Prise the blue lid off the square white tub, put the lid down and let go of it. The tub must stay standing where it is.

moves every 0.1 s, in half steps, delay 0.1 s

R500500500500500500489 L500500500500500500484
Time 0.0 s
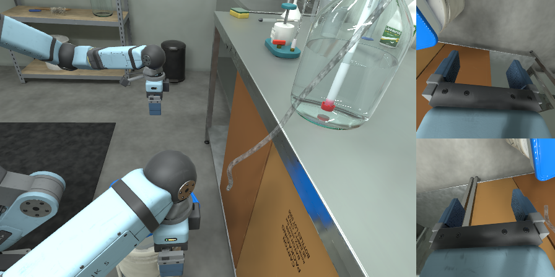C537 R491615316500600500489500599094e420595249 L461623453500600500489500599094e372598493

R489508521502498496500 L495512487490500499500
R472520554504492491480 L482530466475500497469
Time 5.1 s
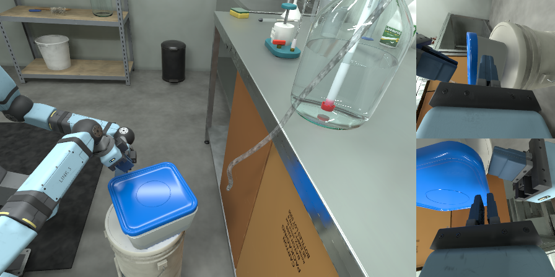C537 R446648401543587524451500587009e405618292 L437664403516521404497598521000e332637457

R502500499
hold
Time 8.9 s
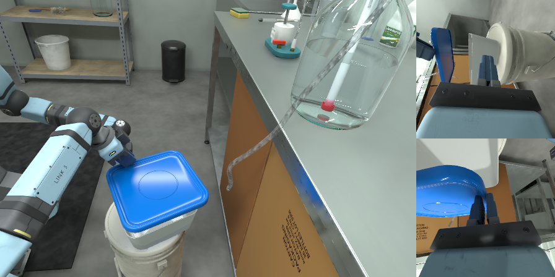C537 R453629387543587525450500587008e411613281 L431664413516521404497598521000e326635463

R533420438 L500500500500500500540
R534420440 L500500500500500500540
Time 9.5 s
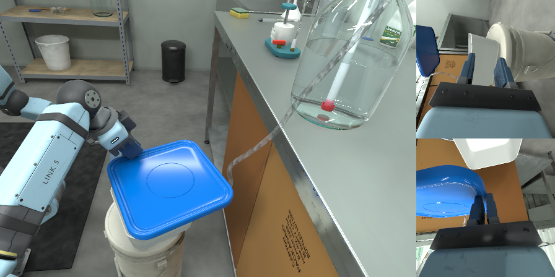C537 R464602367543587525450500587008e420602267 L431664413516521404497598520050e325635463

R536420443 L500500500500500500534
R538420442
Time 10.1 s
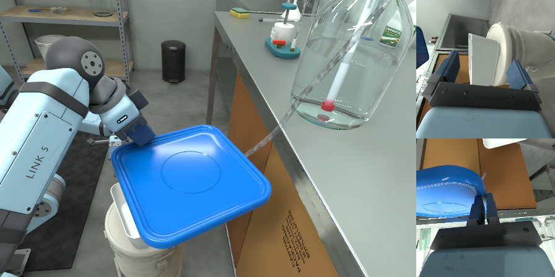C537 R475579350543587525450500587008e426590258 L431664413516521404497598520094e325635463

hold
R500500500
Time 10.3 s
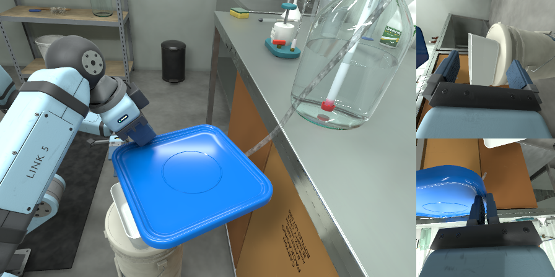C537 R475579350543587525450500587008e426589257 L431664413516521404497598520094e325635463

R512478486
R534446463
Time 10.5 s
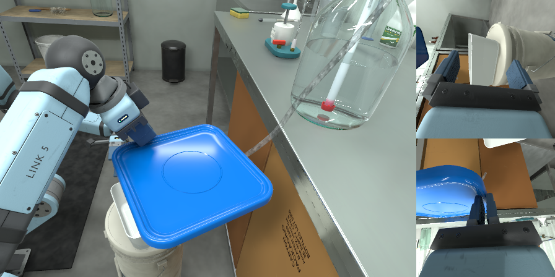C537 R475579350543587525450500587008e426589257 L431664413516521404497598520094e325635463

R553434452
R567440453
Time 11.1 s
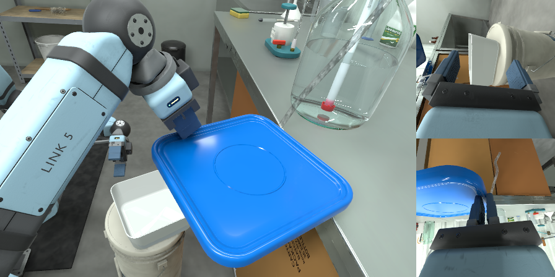C537 R499562336543587525450500587008e432577254 L431664413516521404497598521094e325635463

R601492474
R603498478
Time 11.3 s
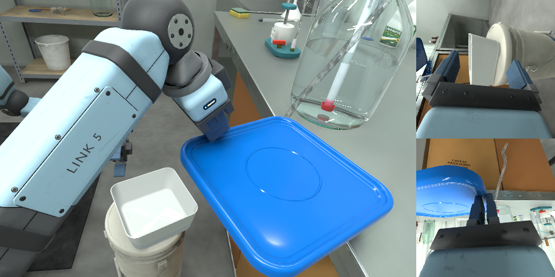C537 R510560333542587525450500587008e434573256 L431664413516521404497598520094e325635463

R604502482e520458530
R604506482
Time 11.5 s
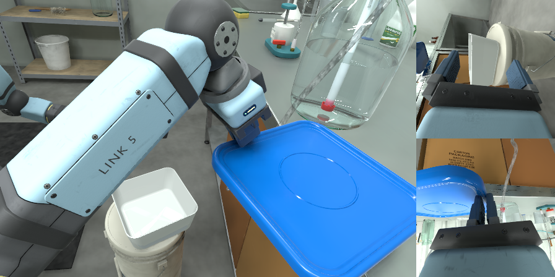C537 R522560330542587525450499587008e436569259 L431664413516521404497598521094e325635463

R602508483
R602510483
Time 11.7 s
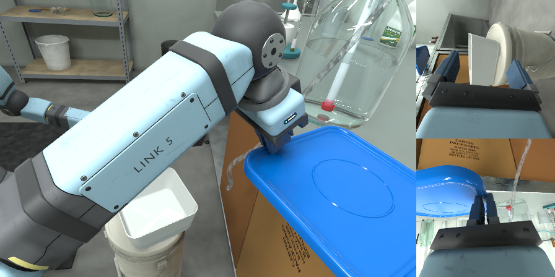C537 R533561328542587525450499586008e438563264 L431664413516521404497598521094e325635463

R596512485
R587514485
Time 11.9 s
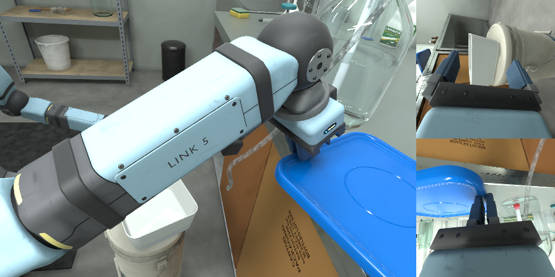C537 R545562327542587525450499586008e441558270 L431664413516521404497598521094e325635463

R573520489498500497500
R545532494
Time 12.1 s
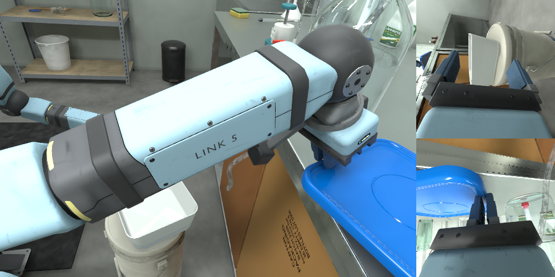C537 R554564325542587526450499586008e442550279 L431664413516521404497598521094e325635463

R520540498
R508536498
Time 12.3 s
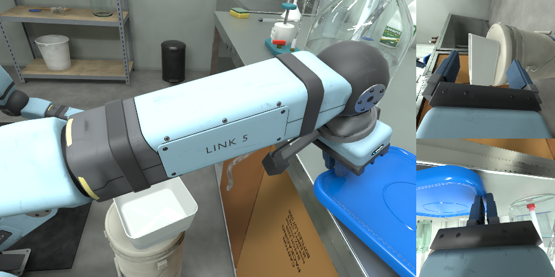C537 R558568324543587525449500586008e443545285 L431664413516521404497598520094e325635463

R504524500
R501510502
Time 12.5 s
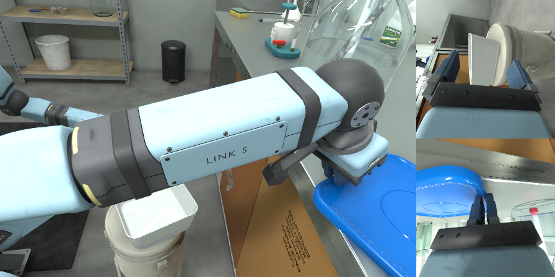C537 R558572324543587525450500586008e443546286 L431664413516521404497598521094e325635463

hold
hold
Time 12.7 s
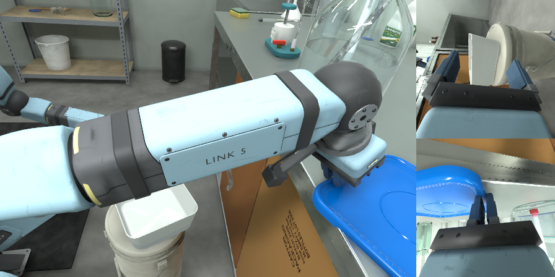C537 R558572324543587525450501586008e443546287 L431664413516521404497598520094e325635463

R500504500501500502522
hold
R500504500500500500500
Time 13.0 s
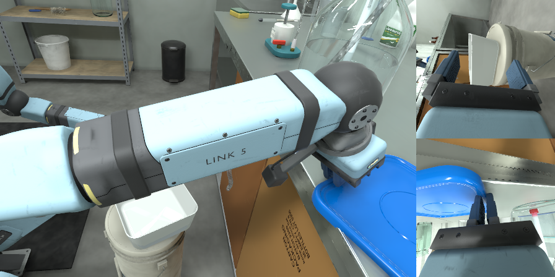C537 R558572324543587525450500586008e443546287 L431664413516521404497598520094e325635463

R500504500
hold
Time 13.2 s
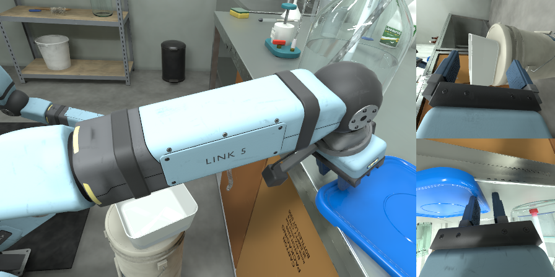C537 R558572324543587525450500586030e443546287 L431664413516521404497598520094e325635463

hold
R500494500
R500468500
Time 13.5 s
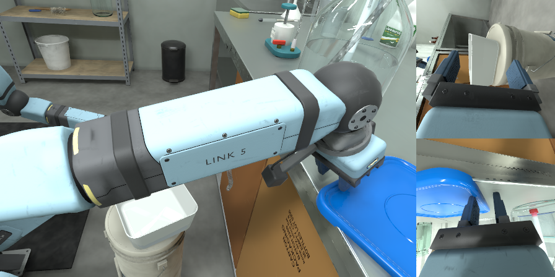C537 R558572324543587525450500586030e443546287 L431664413516521404497598520094e325635463

R493440500500500500540
R471424499500500500540
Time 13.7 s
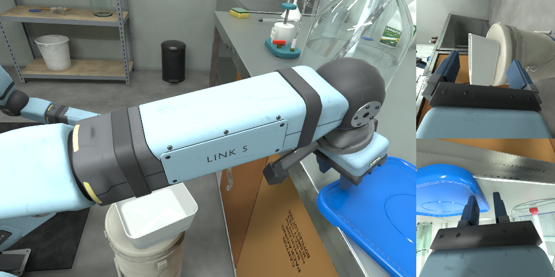C537 R558569324543587525450500586030e443545287 L431664413516521404496598520094e325635463

R455432494500500500540
R446450492500500500540e496528430
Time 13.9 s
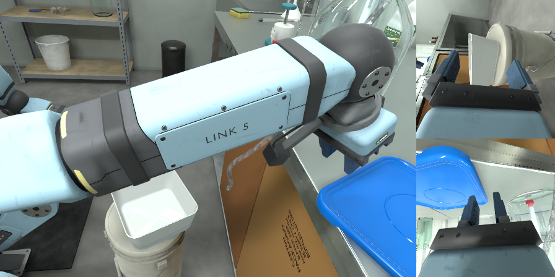C537 R555560324543587525450500586036e443545283 L431664413516521403497598520094e325635463

R450466495500500500537
R470484497
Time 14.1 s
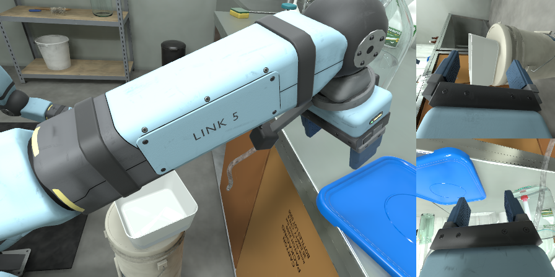C537 R549554323544586525450501587076e442548275 L431664413516521404497598520094e325635463

hold
hold
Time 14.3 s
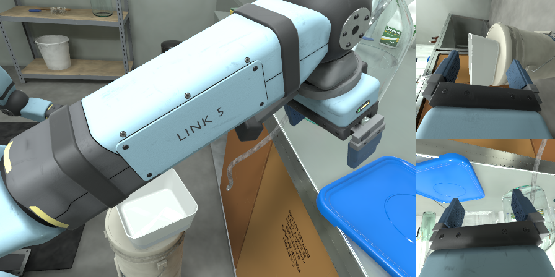C537 R546552323544586525450501587094e442550271 L431664413516521404497598520094e325635463

hold
hold
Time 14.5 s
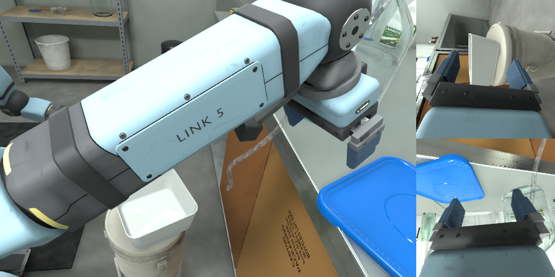C537 R546552323544587525450501587094e442550271 L431664413516521404497598520094e325635463

hold
hold
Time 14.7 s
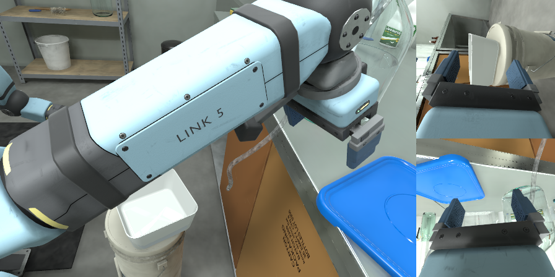C537 R546552323544587525450501586094e442550271 L431664413516521404497598520094e325635463

hold
hold
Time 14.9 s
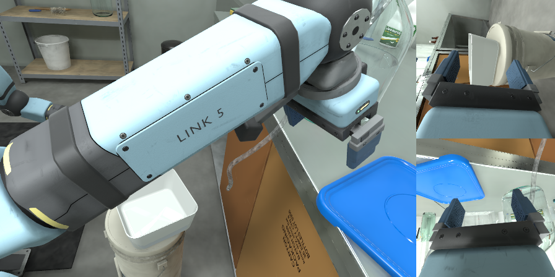C537 R546552323544587525450500586094e442550271 L431664413516521404497598520094e325635463

hold
hold
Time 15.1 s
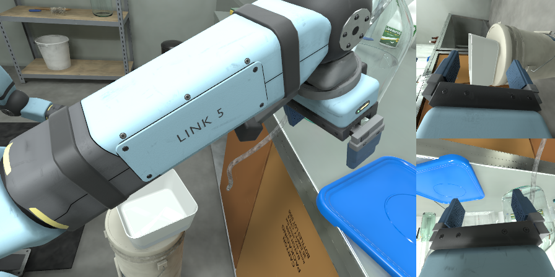C537 R546552323544587525450500586094e442550271 L431664413516521404497598520094e325635463

hold
hold
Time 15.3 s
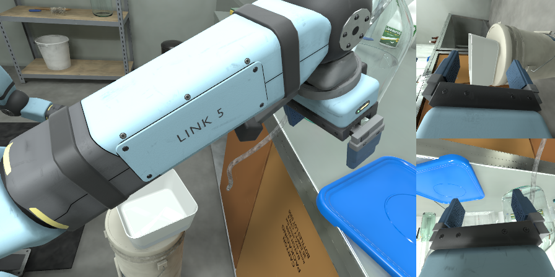C537 R546552323544587525450500586094e442550271 L431664413516521404497598520094e325635463

done
